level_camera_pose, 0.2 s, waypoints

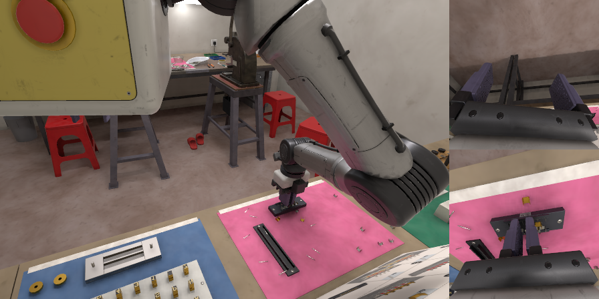R 210 520 595, 0 100 0, 91 0 42, 10. L -464 372 832, 0 100 0, 99 0 10, 94. Base. Camera 554, 2 51 86, 100 -3 0
R552630399500600500591500542010 L384593458500600500599500510094 B500500500

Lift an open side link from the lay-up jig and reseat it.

hold
